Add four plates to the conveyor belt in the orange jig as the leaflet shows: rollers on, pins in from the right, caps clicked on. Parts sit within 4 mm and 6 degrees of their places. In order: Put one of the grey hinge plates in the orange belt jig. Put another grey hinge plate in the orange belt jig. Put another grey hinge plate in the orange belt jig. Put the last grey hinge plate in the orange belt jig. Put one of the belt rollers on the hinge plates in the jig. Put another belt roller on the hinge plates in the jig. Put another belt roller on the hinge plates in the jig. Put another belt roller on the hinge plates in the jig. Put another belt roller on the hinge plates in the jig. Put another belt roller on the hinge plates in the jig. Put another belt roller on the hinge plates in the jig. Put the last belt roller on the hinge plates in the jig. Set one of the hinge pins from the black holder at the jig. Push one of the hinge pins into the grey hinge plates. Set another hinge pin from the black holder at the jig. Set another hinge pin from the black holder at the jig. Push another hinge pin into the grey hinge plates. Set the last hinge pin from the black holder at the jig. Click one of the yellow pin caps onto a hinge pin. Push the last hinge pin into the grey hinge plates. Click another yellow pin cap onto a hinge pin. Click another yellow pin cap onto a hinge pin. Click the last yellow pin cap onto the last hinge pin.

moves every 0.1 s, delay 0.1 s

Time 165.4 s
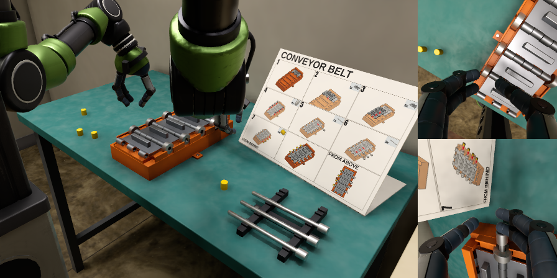C530 R517616476528591531439541432024t500479645i512520647m488520647e498542366 L448596472493599514596510474021t500520645i512481646m488481646e415549385

R495499503
R495499503m500501500
R494499504
R495499503
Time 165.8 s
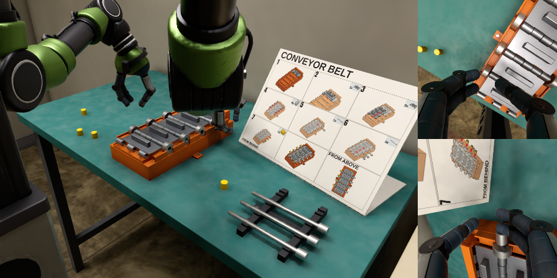C530 R515616477528591531439542432024t500479645i512520647m488520647e497541368 L448596472493599514596510474021t500520645i512481646m488481646e415549385

hold
hold
hold
R503493496
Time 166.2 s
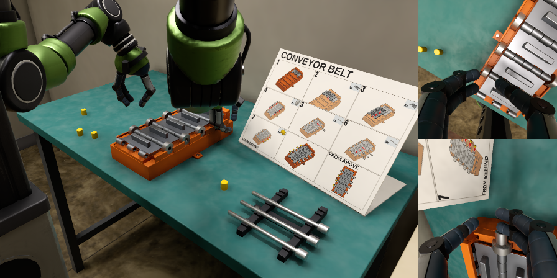C530 R514616479528591531439541432024t500479645i512520647m488520647e497540369 L448596472493599514596510473021t500520645i512481646m488481646e415549385

R509487490500500501500
R517483476499500502500
R524484460498499503500
R528488443497499504500
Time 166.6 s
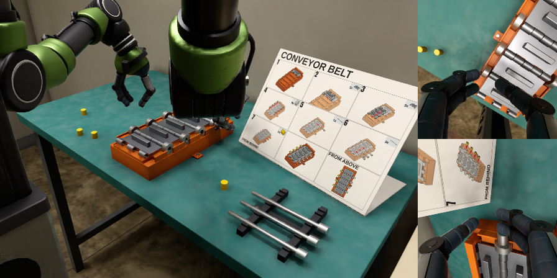C530 R517612475527592530439540432025t500479645i512520647m488520647e498543365 L448596472494599514596510473021t500520645i512481646m488481646e415549385

R531492430496499505500
R531497422495499505500
R530500418495500505500m500499500
R528502418494500505500
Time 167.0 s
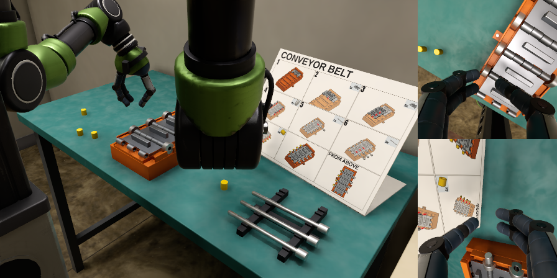C530 R527610453521594526438534429025t500479645i512520647m488520647e501549343 L448596472494599514596510473021t500520645i512481646m488481646e415549385

R528502418494500505500
R527502420494500504500
R527503421494501504500t500501500i500499500m500499500
R526503423494501503500
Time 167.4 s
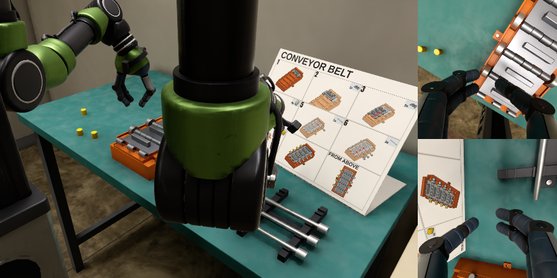C530 R536611426515597520436525428024t500479645i512520647m488520647e500550320 L448596472494599514596510474021t500520645i512481646m488481646e415549385

R525503427494501503500
R521503437495501503500
R517502450496501502500
R511504466497501502500
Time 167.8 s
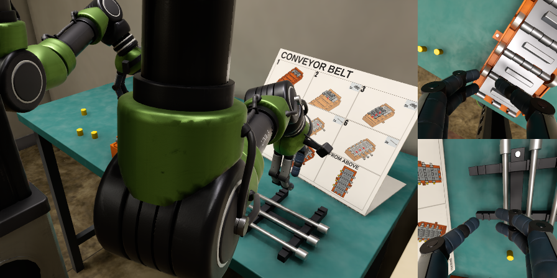C530 R544612403511598514434518427022t500480645i512519647m488519647e492547306 L448596472493599514596510474021t500520645i512481646m488481646e415549386

R507506479
R503508489
R501508495
R500506497
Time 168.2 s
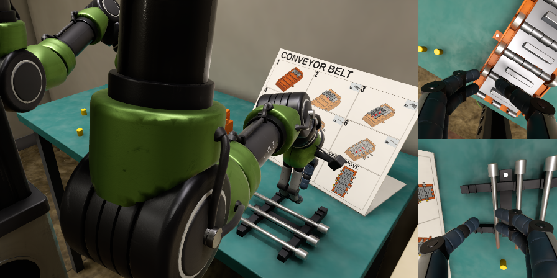C530 R546614396510599512433516427022t500480645i512519647m488519647e487546303 L448596472493599514596510474021t500520645i512481646m488481646e415549386

R500504498
R500502499
hold
hold
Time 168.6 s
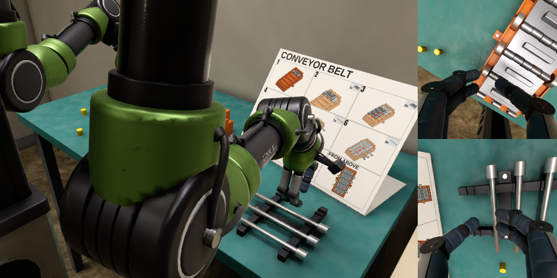C530 R546616396510599512433516427022t500480645i512519647m488519647e487546303 L448596472493599514596510474021t500520645i512481646m488481646e415549386

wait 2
R498505499
R497512498
R497521497
R497526497
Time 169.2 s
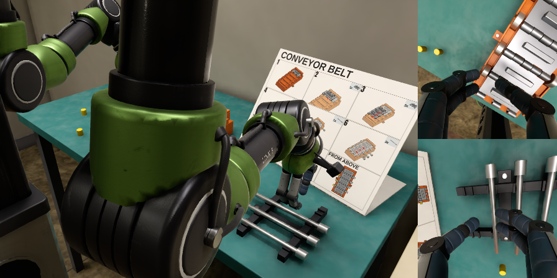C530 R546618396510599512433516427022t500480645i512519647m488519647e487546303 L448596472493599514596510474021t500520645i512481646m488481646e415549386

R498524497
R499519498
R500514498
R500510498t500504500i500495500m500496500
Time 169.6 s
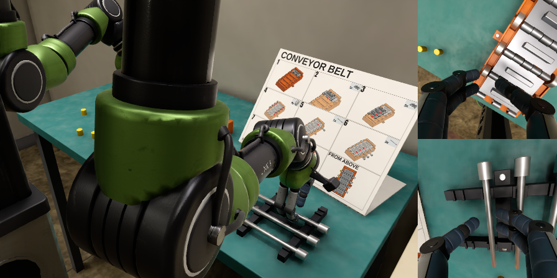C530 R545626395510599512433516427022t500480645i512519647m488519647e488546304 L448596472493599514596510474021t500520645i512481646m488481646e415549386

R500506499t500505500m500495500
R499504499t500505500i500494500m500495500
Rt500505500i500494500m500495500
Rt500505500i500494500m500495500
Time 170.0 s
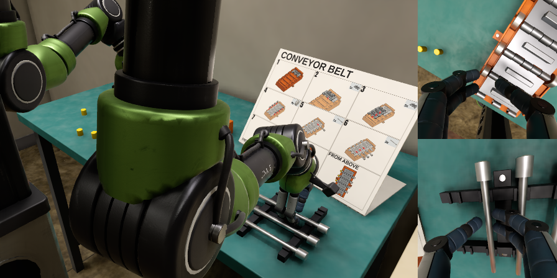C530 R545628395510599512433516427013t500485645i512514647m488514647e488547304 L448596472493599514596510474021t500520645i512481646m488481646e415549386

Rt500505500i500494500m500495500
Rt500502500i500499500m500494500
Rt500504498i500495498m500496498
Rt500513494i500489495m500490495
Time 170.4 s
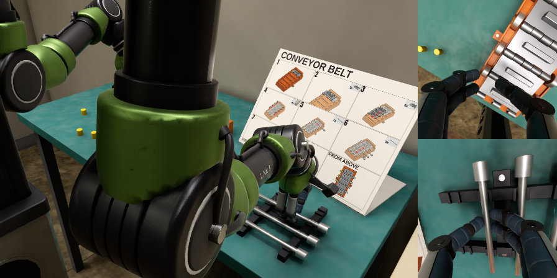C530 R545628395510599512433516427007t500487646i512511648m488511648e488547304 L448596472493599514596510474021t500520645i512481646m488481646e415549386

Rt500520489i500483492m500485492
Rt500521488i500483491m500484492
R500495499t500521489i500482492m500484492
R500487499t500520490m500483492
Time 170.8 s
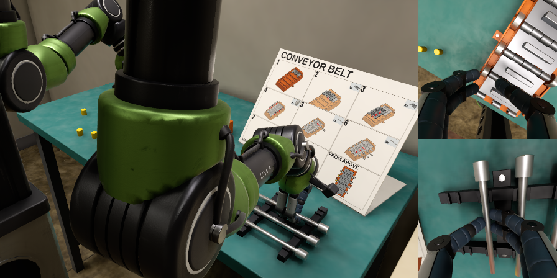C530 R545628395510599512433516427004t500490644i512510647m488510646e488547304 L448596472493599514596510474021t500520645i512481646m488481646e415549386

R497478505499500500500
R493471515498500501500i500482491
R486470533497499503500
R478476553496499504500
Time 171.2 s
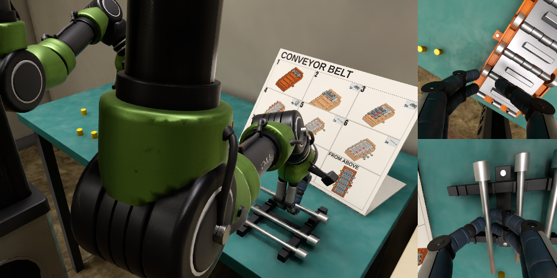C530 R544621397510599511433514427004t500490644i512510647m488511646e489547304 L448596472493599514596510474021t500520645i512481646m488481646e415549386

R471483568496499505500
R465489575496500505500
R463492576496500505500
R462494575496500504500
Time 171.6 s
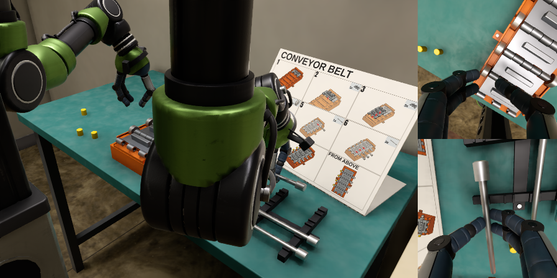C530 R535616419505600506433508426004t500490644i512510647m488510646e498550317 L448596472493599514596510474021t500520645i512481646m488481646e415549386

R465496567496500503500
R469498556497500503500
R475501541497500502500
R480503529
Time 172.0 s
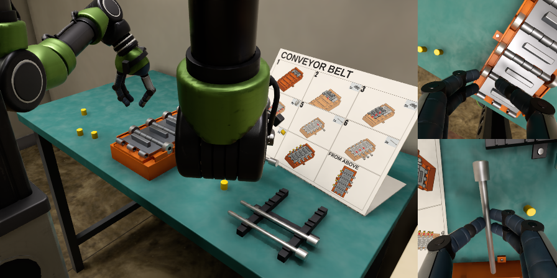C530 R524616440501600501433502426004t500490644i512510647m488510646e502550339 L448596472493599514596510473021t500520645i512481646m488481646e415549385

R486503518499500501500
R490503511
R493502507
R495501504t500519491
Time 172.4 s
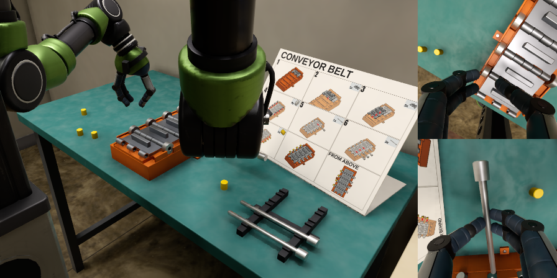C530 R520617447501600500433500426004t500490644i512510647m488510646e502548348 L448596472493599514596510473021t500520645i512481646m488481646e415549385

hold
hold
R500499500
hold
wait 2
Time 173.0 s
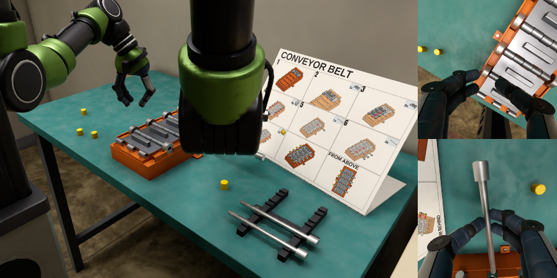C530 R519618448500600500433500426004t500489644i512510647m488510646e502548349 L448596472493599514596510474021t500520645i512481646m488481646e415549385

hold
R499500500501501501500
R498501502501502501500
R497501504
R495500504
R494499504
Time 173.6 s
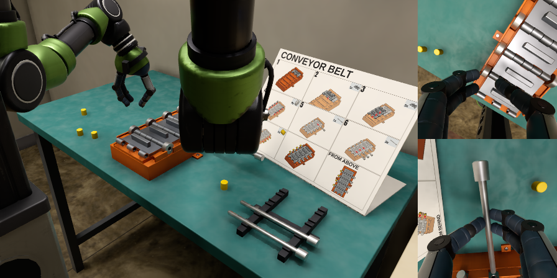C530 R518618449500600501432500427004t500489644i512510647m488510646e502548350 L448596472493599514596510474021t500520645i512481646m488481646e415549385

R494499504
R494499504
R494499504
R494499503
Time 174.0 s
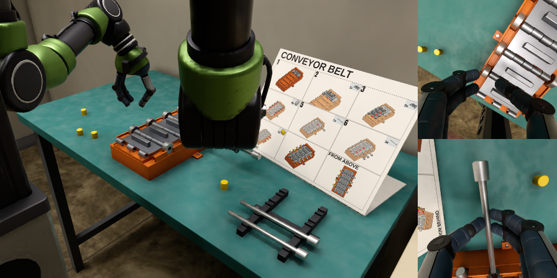C530 R516618450499600501432500427004t500489644i512510647m488510646e502547352 L448596472493599514596510474021t500520645i512481646m488481646e415549385

R494499504
R495499504501500500500
R495498504
R494498504
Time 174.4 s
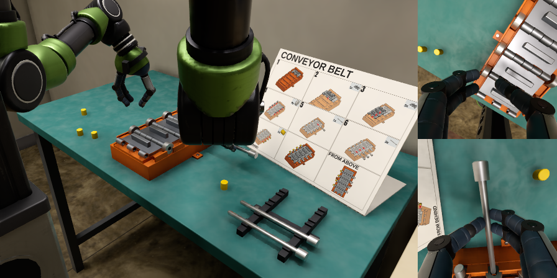C530 R515618452500600501432500427004t500489644i512510647m488510646e501547353 L448596472493599514596510474021t500520645i512481646m488481646e415549385

R494499504
R494499504t500518491i500482491m500482491
R494499504
R494498504
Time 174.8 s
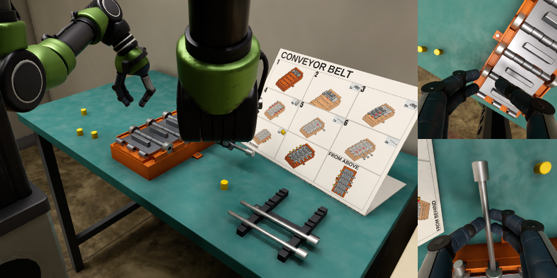C530 R513618454500600501432501427004t500489644i512510647m488510646e501546355 L448596472493599514596510474021t500520645i512481646m488481646e415549385

R495498503
R496498502
hold
hold
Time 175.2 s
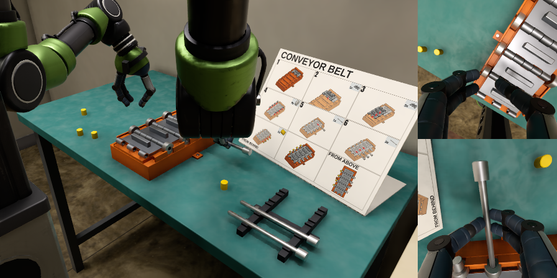C530 R511618455499600501432501427004t500489644i512510646m488510646e501546356 L448596472493599514596510474021t500520645i512481646m488481646e415549385

hold
R496500503
R491500507
R485500513
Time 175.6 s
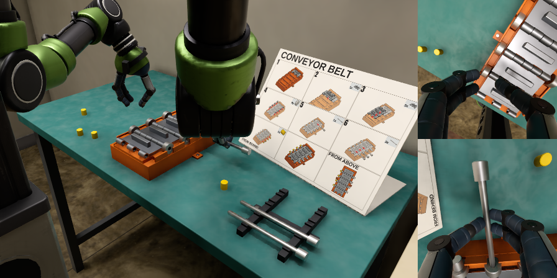C530 R511618456499600501432501427004t500489644i512510646m488510646e501546357 L448596472493599514596510474021t500520645i512481646m488481646e415549385

R480499517
R478499519
R477499519
R480498517
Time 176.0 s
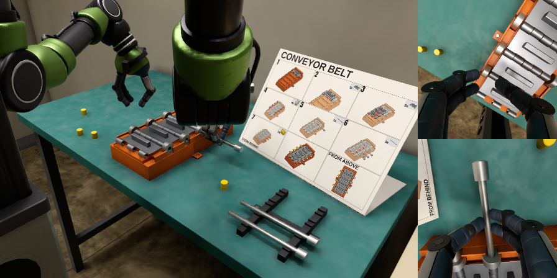C530 R505618461500600501432501427004t500489644i512510646m488510646e499543363 L448596472493599514596510474021t500520645i512481646m488481646e415549385

R484498513t500514494i500486494m500486494
Rt500505498i500495498m500495498
Rt500499500i500501500m500501500
Rt500498500i500502500m500502500
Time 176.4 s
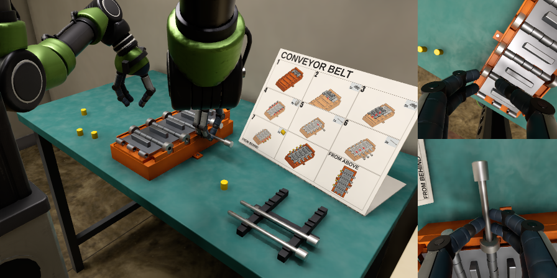C530 R499618466500600501432501427005t500489645i512510647m488510646e497541368 L448596472493599514596510474021t500520645i512481646m488481646e415549385

R502500497t500497500i500503500m500503500
R509500491t500496500i500504500m500504500
R518500483t500490500i500510500m500509500
R529499473t500492500
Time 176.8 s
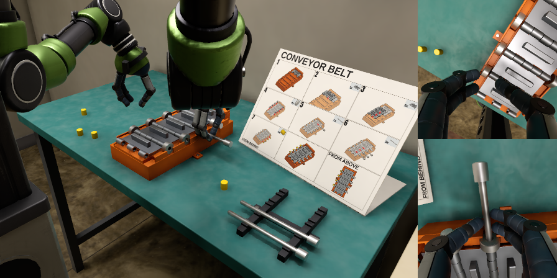C530 R500618466499600501432501427010t500486645i512513647m488513647e497541368 L448596472493599514596510473021t500520645i512481646m488481646e415549385

R537499466
R539499464t500498501m500503500
R536499466i500499500m500499500
R528500474t500503499i500495499m500496499
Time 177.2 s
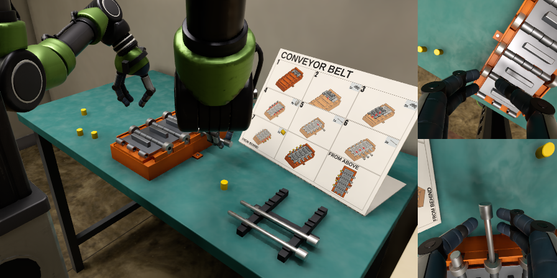C530 R510618456499600501432501427027t500477645i512522647m488521647e500545357 L448596472494599514596510474021t500520645i512481646m488481646e415549385

R521500483t500502500i500498500m500499500
R515499494
R511499502499499499500
R508498508
